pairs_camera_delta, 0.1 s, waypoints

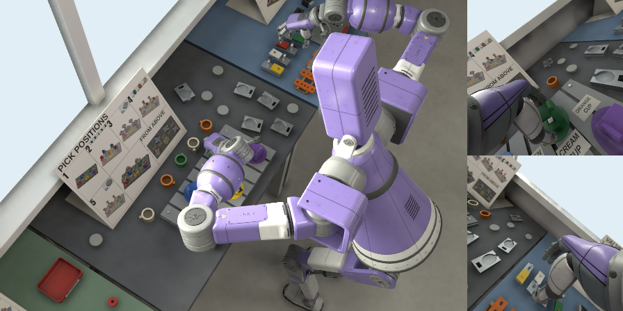R 203 -383 1826, -3 46 89, -93 -33 14, 63, tips 15 7 125, 23 86 125, 6 86 125, -10 40 66. L -45 -5 1767, 0 43 90, 68 66 -32, 55, tips 16 -12 125, 24 -82 126, 7 -82 126, -10 -41 59. Base. Camera 1623, 2 -46 -89

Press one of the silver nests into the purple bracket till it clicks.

R: position x=+0 y=+0 z=+0 rotation rx=+0.0 ry=+0.0 rz=-0.3 grip=-1 thumb thumb_x=+0 thumb_y=+0 thumb_z=+0 index index_x=+0 index_y=+0 index_z=+0 middle middle_x=+0 middle_y=+0 middle_z=+0 ring ring_x=+0 ring_y=+0 ring_z=+0 | L: position x=+1 y=-14 z=-27 grip=+22 thumb thumb_x=+0 thumb_y=+11 thumb_z=+0 index index_x=+0 index_y=-11 index_z=+0 middle middle_x=-1 middle_y=-11 middle_z=+0 ring ring_x=+0 ring_y=+1 ring_z=+6 | base forward=+0 left=+0 turn_left=+0.0
